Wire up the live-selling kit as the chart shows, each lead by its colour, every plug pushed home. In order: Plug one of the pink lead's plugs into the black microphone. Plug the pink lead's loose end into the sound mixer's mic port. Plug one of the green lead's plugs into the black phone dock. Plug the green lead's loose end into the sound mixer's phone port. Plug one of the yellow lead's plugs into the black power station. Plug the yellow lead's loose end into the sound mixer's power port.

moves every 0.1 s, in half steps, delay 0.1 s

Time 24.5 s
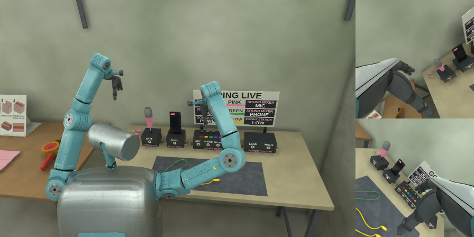C530 R522653505499600500501500600096t515488623i521606624m504606625e543657437 L414629543499600500497500400096t515512623i521394624m504394625e378636488

hold
B502504498
B506515492
B512529485
B518541479
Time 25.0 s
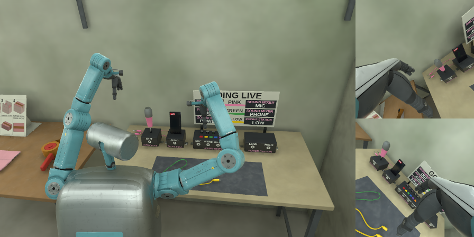C530 R521653505499600500503500600096t515488623i521606624m504606625e540657436 L413629544499600500496500400096t515512623i521394624m504394625e377636489

B522548475
B523552472
B523551473
B520545476
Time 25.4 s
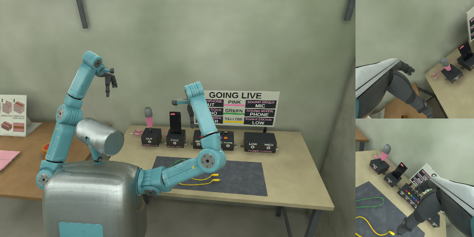C530 R506653507499600500511500599096t515488623i521606624m504606625e523657437 L402629555499600500488500401096t515512623i521394624m504394625e363636501

B516535481
B510523487
B504509495
hold
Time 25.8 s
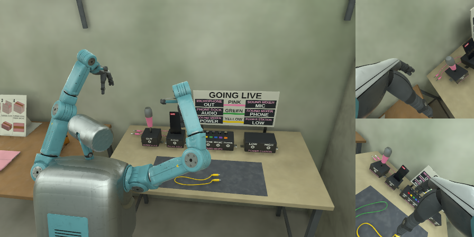C530 R497653509499600500516500599096t515488623i521606624m504606625e508657438 L395629562499600500483500401096t515512623i521394624m504394625e353636512

hold
hold
hold
hold
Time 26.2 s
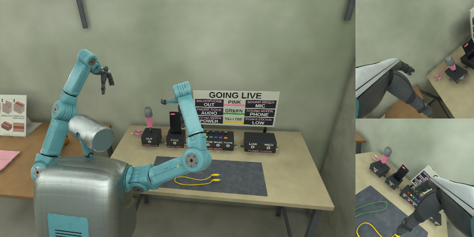C530 R498653509499600500516500599096t515488623i521606624m504606625e508657438 L396629561499600500483500401096t515512623i521394624m504394625e353636512

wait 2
R503502500
R510510497500504503500
R519520495500508507500
R528530493501512511500e516532489
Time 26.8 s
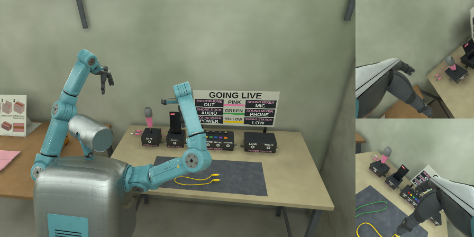C530 R499653509498600500517500599096t515488623i521606624m504606625e509658438 L396629562499600500483500401096t515512623i521394624m504394625e353636512

R535542494502516514500e520542487
R537554498501518516500e523554493
R535566504498518519500e527564501
R529576512497516520500e528574509
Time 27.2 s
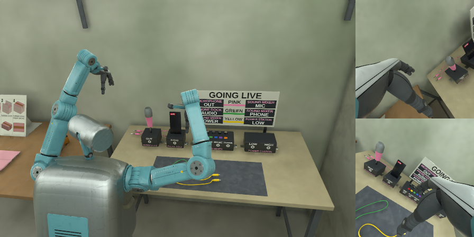C530 R505662508489599502527501596096t515488623i521606624m504606625e513667436 L396629561499600500483500401096t515512623i521394624m504394625e353636512

R516580522499514522500e527576521
R499584537497510520500e526582535
R480582550497506518500e524578551
R458576561496502515500e519574565
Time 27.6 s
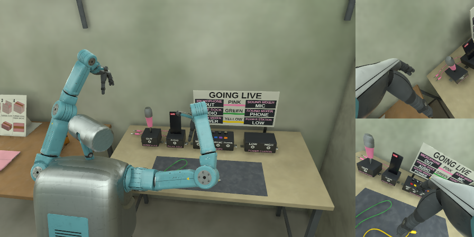C530 R508678512474596502536508593096t515488623i521606624m504606625e519683441 L396629561499600500483500401096t515512623i521394624m504394625e353636512

R439566569497498510500e509562580 Le501500498
R419554574499492504500e503552595
R399536576502488497500e494534606
R385522571505486494500e486516607
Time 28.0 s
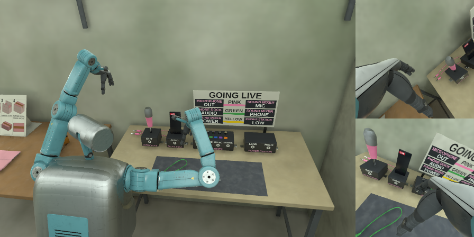C530 R496692526466594500534512593096t515488623i521606624m504606625e521697457 L396629562499600500483500401096t515512623i521394624m504394625e353636512

R378510560509486489500e478498604
R377502549509486484500e471482601
R378496538513484480500e466470594
R384490527516484479500e462460582
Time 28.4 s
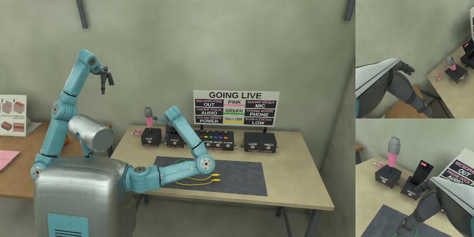C530 R471695540474597501525506597096t515488623i521606624m504606625e517697480 L396629562499600500483500401096t515512623i521394624m504394625e353636512

R397492517516486479500e462458569
R410492509516488479500e461454558
R422492503515490481500e462452546
R437494500515492484500e468460536
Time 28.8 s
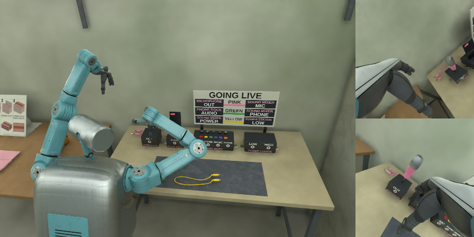C530 R450694544490599510515492599096t515488623i521606624m504606625e509688496 L396629562499600500483500401096t515512623i521394624m504394625e353636512

R453496499513494487500e473466525
R467498497509496492500e479476517
R481498498505498494500e490486510
hold
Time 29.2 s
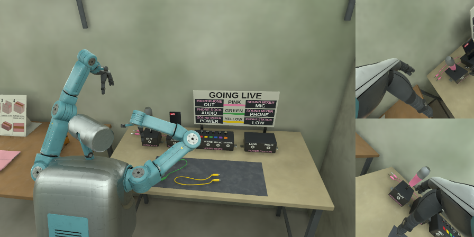C530 R440693545499598518510483598096t515488623i521606624m504606625e503680502 L396629562499600500483500401096t515512623i521394624m504394625e353636512

R500500500
hold
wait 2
Ri498500500m500488501
Ri496500500m500457488
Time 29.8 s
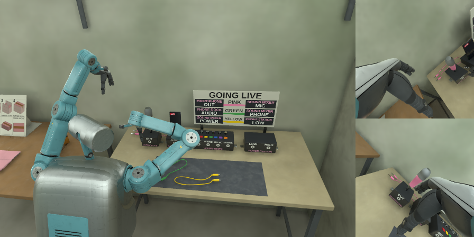C530 R439693545501598519509481598096t515488623i521606624m504606625e502680502 L396629562499600500483500401096t515512623i521394624m504394625e353636512

Ri495500500m501441464
Rm502455454
Ri498500500m502479465
hold
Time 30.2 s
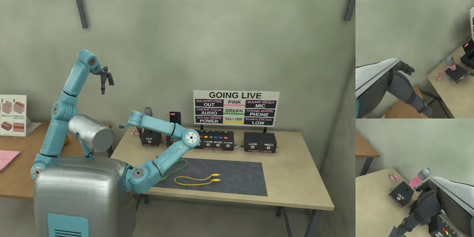C530 R439693545501598519509481598074t515488623i517605624m505548594e502680502 L396629562499600500483500401096t515512623i521394624m504394625e353636512

Rm500498493
Rm500500495
R488506506499500502500t500505501i499495501e495494504
R465516519496502502500t500510501i499489501e479476514
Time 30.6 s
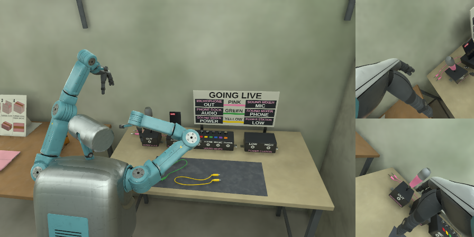C530 R439693545501598519509481598072t515488623i516605624m506543576e502680502 L396629562499600500483500401096t515512623i521394624m504394625e353636512

R437526533494504501500t500512501i500488501e455456529
R415534546492508501500t500511499i500487495e432446543
R403542557492510501500t500511494i500487488e414468560
R405546568490510503500t500512487i501487483e403496567
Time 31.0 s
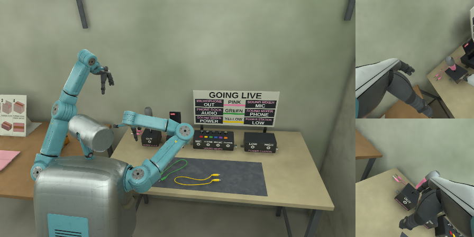C530 R427698551500599514512486598052t515500624i515591625m506544574e493672508 L396629562499600500483500401096t515512623i521394624m504394625e353636512

R418550578490508503500t500512484i501490487e411516560
R446552587493506502500t500510488i501490494e436528544
R476550595496502502500t501511493i501490498e460532530
R499550600498500503500t501510497i501489500e477534520
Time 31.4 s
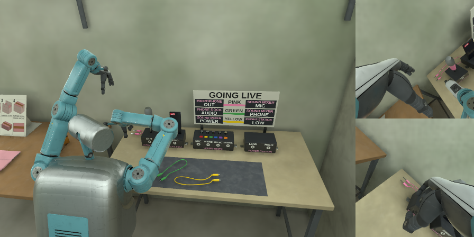C530 R411708566500600507518493598029t516515609i516575608m506544574e476674520 L396629562499600500483500401096t515512623i521394624m504394625e353636512

R512548600499500502500t502510499i501495500e484544518
R517548599499500502500t501505500i500500499
R519548600496500502500t500499499i501497498m500500499
R517550599t499496500i500498500m500499500
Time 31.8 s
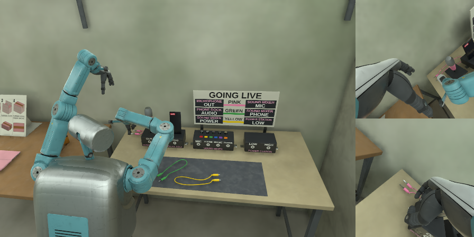C530 R412718586500600504519496598014t517527607i517567608m506544574e471681524 L396629562499600500483500401096t515512623i521394624m504394625e353636512

R519552587499498502500t500501500m500499500
R519552567m500500501
R519550547t501504500
R517546531t500502499i500496499m500501500
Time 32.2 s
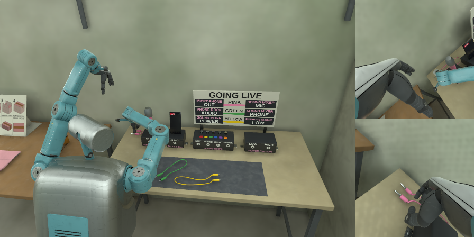C530 R416728604499600501518499598013t517526606i518565608m506543574e463689528 L396629562499600500483500401096t515512623i521394624m504394625e353636512

R514538521t500507497i501491496m500500497
R510528513t500500499i500499500m500500499
R505516506t500500501i499503501m500500501
Ri499505502
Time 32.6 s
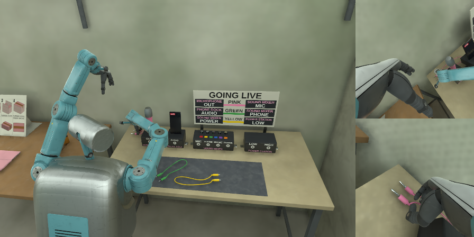C530 R419736609499600502518498598005t517531605i518559606m506543573e462693528 L396629562499600500483500401096t515512623i521394624m504394625e353636512

R502502501
hold
hold
hold
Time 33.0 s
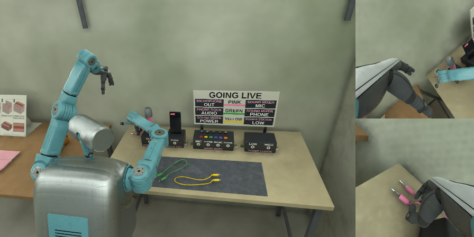C530 R419737609499600502518498598010t517529606i518564607m506544575e463694528 L396629562499600500483500401096t515512623i521394624m504394625e353636512

R486502499500500507500
R474506498502500514500e500502500
R474510495502500517500
R482512494502500517500
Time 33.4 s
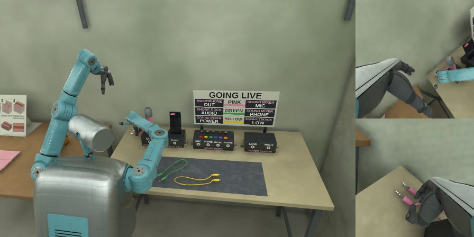C530 R415738609492600503518499598010t517529606i518564607m506544575e462694528 L396629562499600500483500401096t515512623i521394624m504394625e353636512

R490516493501500511500
R498514493
R496510495
R500508497
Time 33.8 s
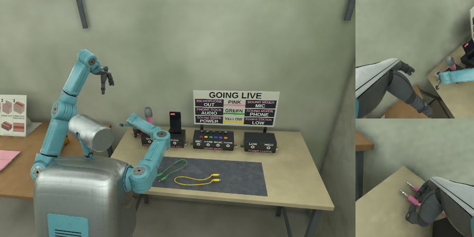C530 R413741608486599504518499598010t517529606i518564607m506544575e465697528 L396629562499600500483500401096t515512623i521394624m504394625e352636512

R500506500
hold
hold
hold
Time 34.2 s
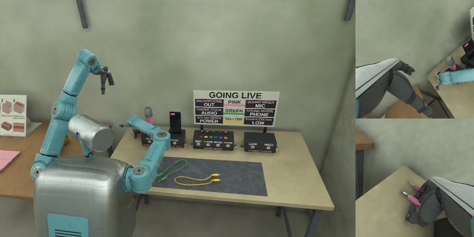C530 R413742608486599504518499598010t517529606i518564607m506544575e465697527 L396629562499600500483500401096t515512623i521394624m504394625e352636512

Rt500505500i500495500
hold
hold
Ri500495500
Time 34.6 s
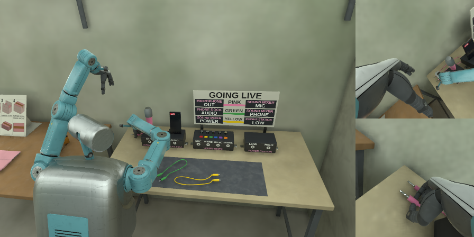C530 R413742608486599504518499598005t517532607i518561608m506544575e465697527 L396629562499600500483500401096t515512623i521394624m504394625e352636512

Rt500497500i500499500
Rt501503497i501495497m500500498
Rt501510494i502490494m500500497
Rt502515492i503487492m500500497
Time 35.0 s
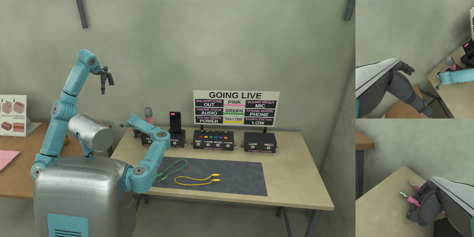C530 R413742608486599504518499598003t518533606i518558607m506544573e465697527 L396629562499600500483500401096t515512623i521394624m504394625e352636512

Rt501512494m500500497
Rt502514494i503487493m500500497
Rm500500497
Ri503486493m500500497
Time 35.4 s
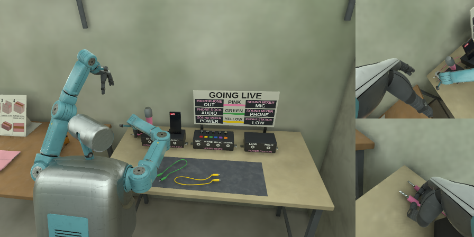C530 R413742608486599504518499598000t518535605i518558607m506544570e465697527 L396629562499600500483500401096t515512623i521394624m504394625e352636512

Ri503486492m500500497
R500498500
R498486499m500500497
R494472498
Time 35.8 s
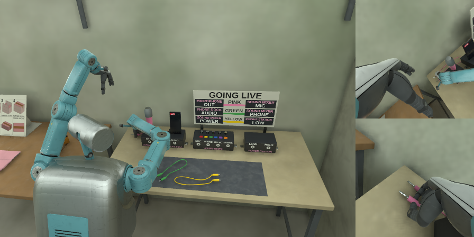C530 R413741608486599504518499598000t518535606i518557608m506544566e465697527 L396629562499600500483500401096t515512623i521394624m504394625e352636512

R490458490500502500500
R487450475499506502500m500501498
R483454444496514502500
R479464416493522502500e516472495
